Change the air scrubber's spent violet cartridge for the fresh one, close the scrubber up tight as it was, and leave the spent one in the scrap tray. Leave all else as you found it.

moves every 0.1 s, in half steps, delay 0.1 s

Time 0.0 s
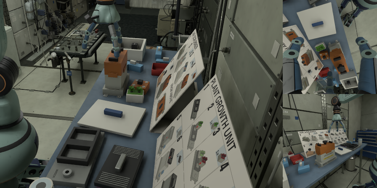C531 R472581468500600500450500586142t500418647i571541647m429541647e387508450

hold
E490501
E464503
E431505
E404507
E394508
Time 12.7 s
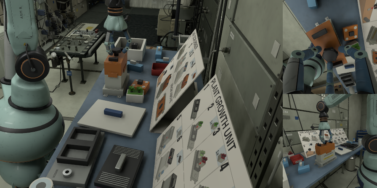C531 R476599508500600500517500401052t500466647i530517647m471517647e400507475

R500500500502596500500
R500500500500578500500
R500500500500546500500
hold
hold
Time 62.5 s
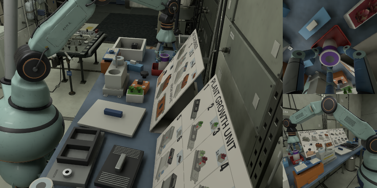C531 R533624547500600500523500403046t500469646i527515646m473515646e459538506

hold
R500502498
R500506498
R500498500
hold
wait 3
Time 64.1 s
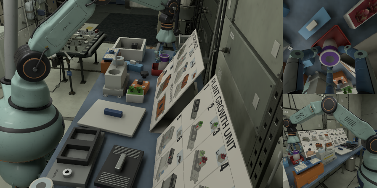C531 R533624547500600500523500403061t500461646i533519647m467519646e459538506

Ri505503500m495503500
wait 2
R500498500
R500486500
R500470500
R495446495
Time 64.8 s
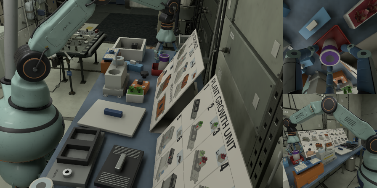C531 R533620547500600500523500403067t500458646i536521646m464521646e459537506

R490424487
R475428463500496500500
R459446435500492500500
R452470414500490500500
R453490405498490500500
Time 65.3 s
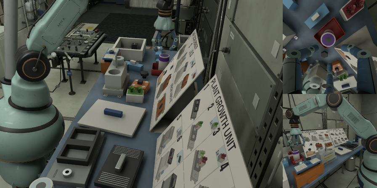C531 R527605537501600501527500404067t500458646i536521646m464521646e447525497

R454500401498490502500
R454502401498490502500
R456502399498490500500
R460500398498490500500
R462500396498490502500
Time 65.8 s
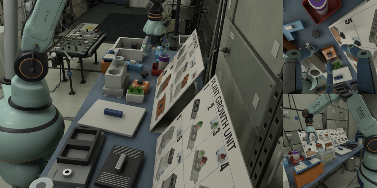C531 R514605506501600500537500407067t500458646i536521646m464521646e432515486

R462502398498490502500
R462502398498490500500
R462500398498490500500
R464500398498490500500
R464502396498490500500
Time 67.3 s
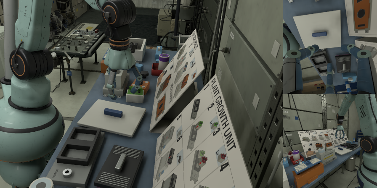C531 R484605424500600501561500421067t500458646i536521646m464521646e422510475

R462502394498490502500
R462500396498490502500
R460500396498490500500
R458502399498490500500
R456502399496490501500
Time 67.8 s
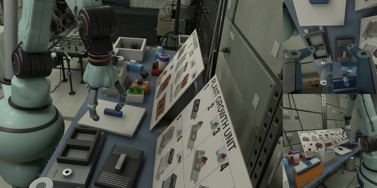C531 R472605393501600501569500428067t500458646i536521646m464521646e428512462

R456500397496490503500
R454500397498490502500
R454502399498490500500
R452502399498490500500
R450500400498490500500
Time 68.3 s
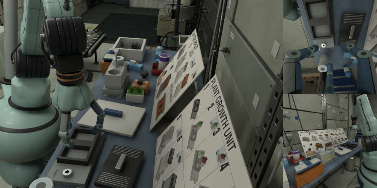C531 R459605366500600500576500435067t500458646i536521646m464521646e430517444

R451504404498492500500
R449506408498492500500
R460520429498492500500
R476536457
R489534481
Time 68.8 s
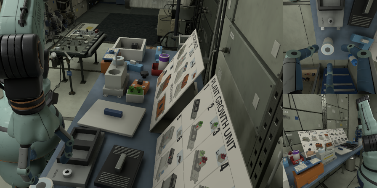C531 R448609346501600500580500440067t500458646i536521646m464521646e428524427

R497524492
R500514498
R500508500
hold
hold
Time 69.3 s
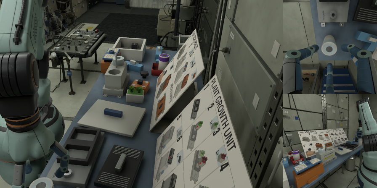C531 R448614344500600500580500440067t500458646i536521646m464521646e428525426

R498514502
R497530504
R497542504
R498544502
R500534500
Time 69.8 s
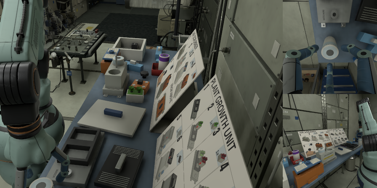C531 R447621345500600500580500440067t500458646i536521646m464521646e429526424

R500520500
R500508500
R500502500
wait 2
Rt500511500i490495500m510495500
hold
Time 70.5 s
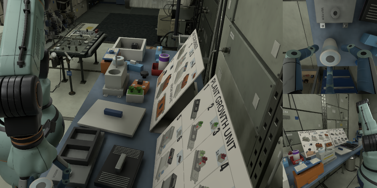C531 R447624345500600500580499440067t500459646i536520646m464520646e429527423

Rt500511500i490494500m510494500
Rt500501500i497498499m503498499
Rt500507498i489493496m510494497
Rt500515495i480488491m519489492
Rt500519493i476487489m523487490
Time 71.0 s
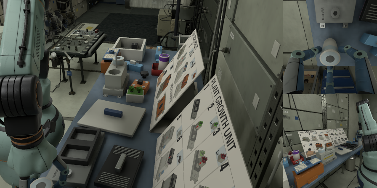C531 R447624345500600500580499440047t500468646i528516646m473515646e429527423

hold
R500492500
R500476500t500517493
R500452500
R500424500
R505406509
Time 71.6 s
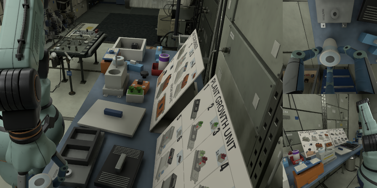C531 R447617345500600500580499440046t500470646i527516646m474515646e428524426

R513402522
R526420545
R544448569
R552474586
R555488592
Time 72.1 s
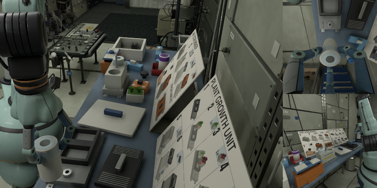C531 R454597356500600499580499440046t500470646i527516646m474515646e428517441

R555494592
R555494592502498500500
R553494594
R553494594
R551494596
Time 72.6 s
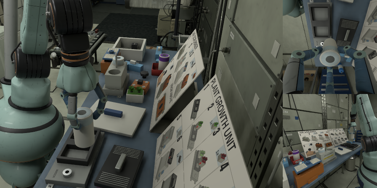C531 R470595385500600499581500441046t500470646i527516646m474515646e428513459

R551494596
R549494594
R549494596
R548492599
R546492599
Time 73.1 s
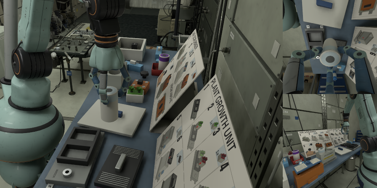C531 R483594409500600499581500441046t500470646i527516646m474515646e424511473

R542494599
R540494600
R538494600
R534494600
R530494603i478486490
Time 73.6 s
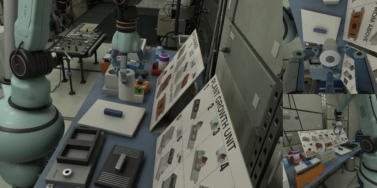C531 R493592437500600499581499441046t500470646i527516646m474515646e418509480

R524494606
R516492607
R508492608
R498494607
R486494605
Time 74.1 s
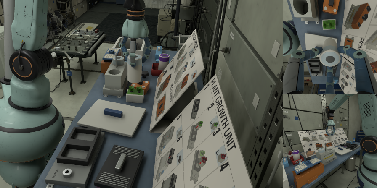C531 R497591466500600499581499441046t500470646i527515646m474515646e412509482

R469494599
R452494593
R434496581
R420498569
R428508550
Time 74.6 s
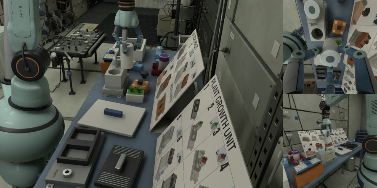C531 R482590493501600499581499441046t500470646i527515646m474515646e397507478

R451528529
R476534513
R492526503
R498514500
R500508500
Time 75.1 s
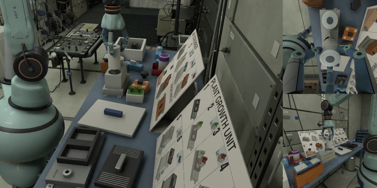C531 R475596497500600499581499441046t500470646i527515646m474515646e394507476

hold
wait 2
R500500500
Ri477488490
R500504500
R500506500
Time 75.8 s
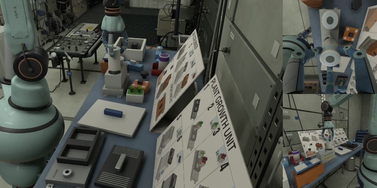C531 R475598497500600500581500441046t500470646i527516646m474515646e394507476

R500508500
R500508500
R500508500
R498508500
R498508500
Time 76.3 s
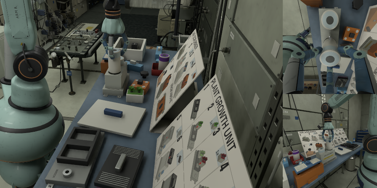C531 R475600497500600500581500441046t500470646i527516646m474515646e395507476

R500508500
R502508500
R500508500
R500506500
hold
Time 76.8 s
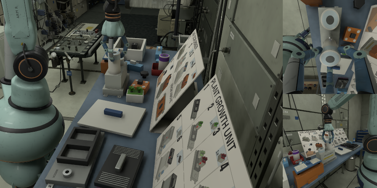C531 R475602497500600500581500441046t500470646i527516646m474515646e396507476

hold
hold
R500512500
R500526500
R500536500
R500542500
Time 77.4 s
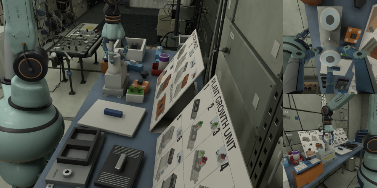C531 R475608497500600500581500441046t500470646i527516646m474515646e398507477

R500544500
R500540500
R500530500
R500518500
hold
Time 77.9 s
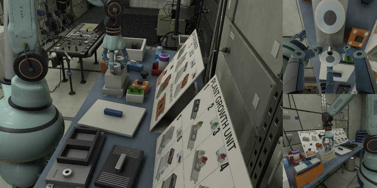C531 R475617497500600500581499441046t500470646i527516646m474515646e403507478

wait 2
Rt500508497i488493496m511493496
Rt500501500i499500500m501500500
R500500500t500498500i502501500m498501500
R498498500t500496500i503502500m497502500
R498486500t500493500i506503500m494504500
R498468500t500493500i506504500m493504500
R499440506i504502500m495503500
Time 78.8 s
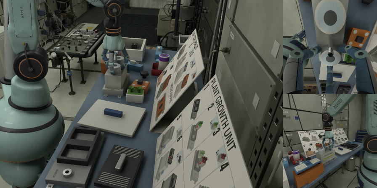C531 R475615497500600500581500441057t500463646i532518646m469518646e401507477

R498420518500496500500m498501500
R498422545500488502500t500500501
R495438571500482502500t500500501
R492468592500476502500
R490496602500474500500
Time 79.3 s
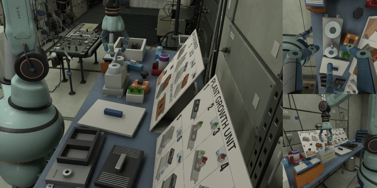C531 R474596509500600500586499449064t500460647i535520646m465520646e399507473

R488512605500474500500
R486520605502472502500
R484524605502472502500
R480526606502472502500
R478528604502474502500
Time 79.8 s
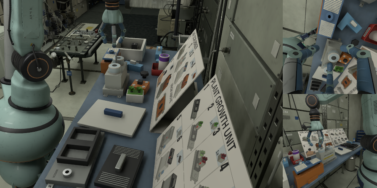C531 R470600537500600498596499473064t500460647i535520646m465520646e413509480

R478532594502476500500
R484540565502482500500
R491544536
R496536515502496502500
R499522504
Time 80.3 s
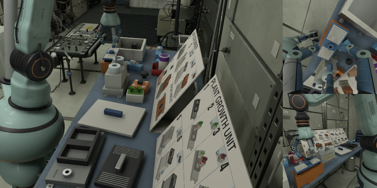C531 R465610555500600499599500488064t500460647i535520646m465520646e421511490

R500512500502500500500
R500506500
hold
hold
hold
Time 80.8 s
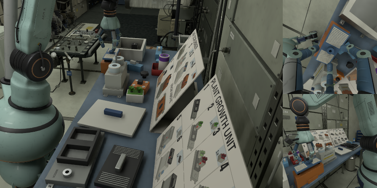C531 R465612555500600500599500489064t500460647i535520646m465520646e421512490

R502510500500498500500t500505500i491495500m509495500
R502518500500496500500
R502524500t500505500i496498500m504498500
R500524500t500505500i497499500m503498500
R500518500t500501500i499500500m500499500
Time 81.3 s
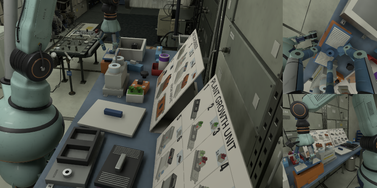C531 R465617555500600500600500490049t500466647i528516646m472516646e422512492

R500512500t500505498i492496498m507496498
Rt500501500i499500500m500500501
Rt500508498i492495497m508495497
Rt500501501i502501501m498501501
Rt500504499i495497499m506496498
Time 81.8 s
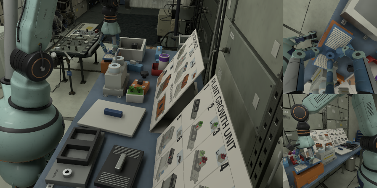C531 R465619555500600500600500490036t500473645i522513645m478513645e423513493

Rt500503501i499499502m502499502
Rt500510501i492495501m508496501
Rt500510501i492495501m508496501
Rt500503500i499499500m501500500
Rt500504498i494496497m507496497
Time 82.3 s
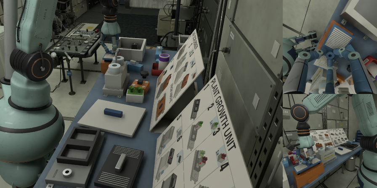C531 R465619555500600500600500490021t500481647i516509647m484509647e423513492

Rt500508496i488493494m512493494
R500498500t500513494i483491491m517490491
R500486500
R502468498m515492492
R502444488
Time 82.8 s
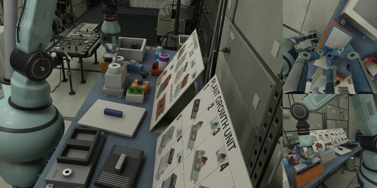C531 R466614555500600500600500490017t500483646i514507645m486508645e422512491

R507424475
R514424452
R519434429
R523450412
R523464404498502500500
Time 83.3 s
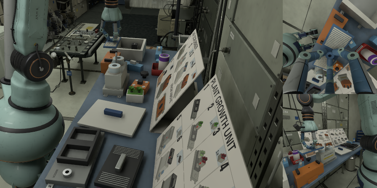C531 R470597540500600500600500490017t500483646i514507645m486508645e412508479

R521470400
R519472401
R517474399
R516482405498502500500
R511504430
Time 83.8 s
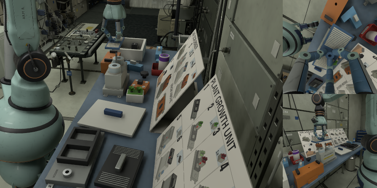C531 R475590513500600501599501489017t500483646i514507645m486508645e400507474

R507528459
R504530481498500498500
R501520494
R500510498
R500506500
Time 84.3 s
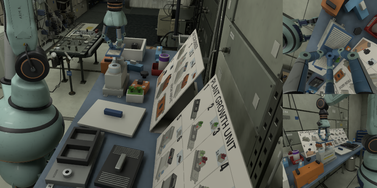C531 R476595507500600500599500489017t500483646i514507645m486508645e399507475

hold
hold
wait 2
R502502500500504500500
R502504502
R502508502
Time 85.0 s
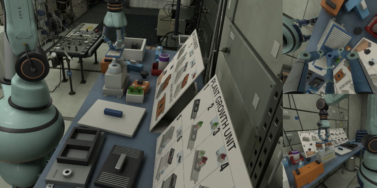C531 R476596508500600500599500487017t500483646i514507645m486508645e399507475

R500510500
R500512498
R500512500
R500510500
R500510500
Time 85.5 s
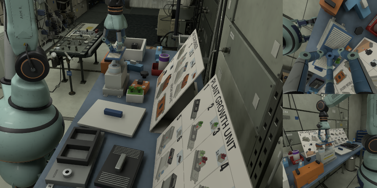C531 R476599508500600500599500487017t500483646i514507645m486508645e400507475

R500512500
R500512500
R500510500
R500510500
R500510500
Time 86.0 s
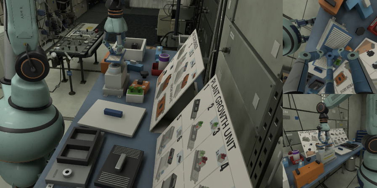C531 R476602508500600500599500487017t500483646i514507645m486508645e401507476

R500510500
R500510500
R500510500
R500510500
R500512500
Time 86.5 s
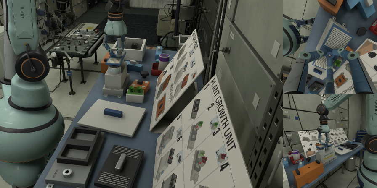C531 R476605508500600500599500487017t500483646i514507645m486508645e402507476

R500512500
R500510500
R500510500
R500508500
R500504500
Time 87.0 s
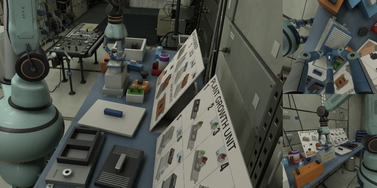C531 R476608508500600500599500487017t500483645i514507645m486508645e404507477

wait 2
Rt500505498i492496497m508495497
Rt500500501i499500500m501500500
Rt500498500i502501500m498501500
Rt500496500i503502500m497502500
Rt500489500i510506500m490506500
Rt500475500i523514500m477513500
Rt500464500i536522498m463521498
